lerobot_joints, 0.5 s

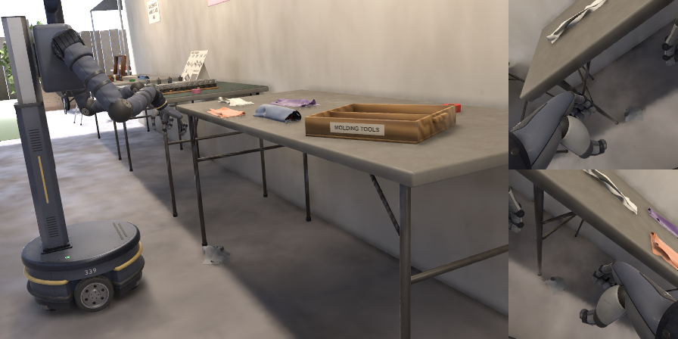R joints 24 31 -51 111 15 -78 58, 473 -105 714, -9 9 -99, 100 0 -9, 56, tips 15 12 125, 21 82 126, 4 83 125, -12 83 122, -28 85 109. L joints 14 22 -36 112 9 -81 43, 473 105 716, -9 -9 -99, -100 0 9, 56, tips 15 -12 124, 21 -83 126, 4 -83 126, -13 -83 121, -27 -84 110. Torso joints 636. Base. Camera -109 -2321 1086, 39 89 -25, 90 -42 -8
{"right_j1.pos": 24.3, "right_j2.pos": 31.3, "right_j3.pos": -51.4, "right_j4.pos": 111.2, "right_j5.pos": 15.1, "right_j6.pos": -78.3, "right_j7.pos": 57.6, "right_grip.pos": 58, "right_thumb_x.pos": 14.8, "right_thumb_y.pos": 11.5, "right_thumb_z.pos": 124.5, "right_index_x.pos": 21.0, "right_index_y.pos": 82.1, "right_index_z.pos": 125.9, "right_middle_x.pos": 4.1, "right_middle_y.pos": 82.7, "right_middle_z.pos": 125.2, "right_ring_x.pos": -12.4, "right_ring_y.pos": 83.2, "right_ring_z.pos": 121.7, "right_little_x.pos": -27.7, "right_little_y.pos": 84.8, "right_little_z.pos": 109.3, "left_j1.pos": 13.7, "left_j2.pos": 21.6, "left_j3.pos": -36.4, "left_j4.pos": 111.5, "left_j5.pos": 8.5, "left_j6.pos": -81.3, "left_j7.pos": 43.5, "left_grip.pos": 58, "left_thumb_x.pos": 15.0, "left_thumb_y.pos": -11.7, "left_thumb_z.pos": 124.3, "left_index_x.pos": 20.7, "left_index_y.pos": -82.7, "left_index_z.pos": 125.6, "left_middle_x.pos": 4.2, "left_middle_y.pos": -82.6, "left_middle_z.pos": 125.5, "left_ring_x.pos": -12.7, "left_ring_y.pos": -83.1, "left_ring_z.pos": 121.3, "left_little_x.pos": -27.5, "left_little_y.pos": -84.4, "left_little_z.pos": 109.5, "t1.pos": 635.7, "forward.pos": 0.0, "left.pos": 0.0, "turn_left.pos": 0.0}

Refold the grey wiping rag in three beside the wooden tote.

{"right_j1.pos": 24.6, "right_j2.pos": 31.4, "right_j3.pos": -51.2, "right_j4.pos": 111.7, "right_j5.pos": 15.5, "right_j6.pos": -79.0, "right_j7.pos": 57.5, "right_grip.pos": 58, "right_thumb_x.pos": 15.0, "right_thumb_y.pos": 11.2, "right_thumb_z.pos": 124.6, "right_index_x.pos": 21.1, "right_index_y.pos": 82.2, "right_index_z.pos": 126.2, "right_middle_x.pos": 4.1, "right_middle_y.pos": 82.5, "right_middle_z.pos": 125.2, "right_ring_x.pos": -12.4, "right_ring_y.pos": 83.8, "right_ring_z.pos": 121.7, "right_little_x.pos": -27.7, "right_little_y.pos": 84.9, "right_little_z.pos": 109.3, "left_j1.pos": 13.9, "left_j2.pos": 21.7, "left_j3.pos": -36.2, "left_j4.pos": 112.1, "left_j5.pos": 8.8, "left_j6.pos": -81.9, "left_j7.pos": 43.4, "left_grip.pos": 58, "left_thumb_x.pos": 15.2, "left_thumb_y.pos": -11.4, "left_thumb_z.pos": 124.3, "left_index_x.pos": 20.7, "left_index_y.pos": -82.5, "left_index_z.pos": 125.6, "left_middle_x.pos": 4.2, "left_middle_y.pos": -81.9, "left_middle_z.pos": 125.5, "left_ring_x.pos": -12.7, "left_ring_y.pos": -83.0, "left_ring_z.pos": 121.3, "left_little_x.pos": -27.5, "left_little_y.pos": -84.4, "left_little_z.pos": 109.5, "t1.pos": 583.4, "forward.pos": 0.0, "left.pos": 0.0, "turn_left.pos": 0.0}
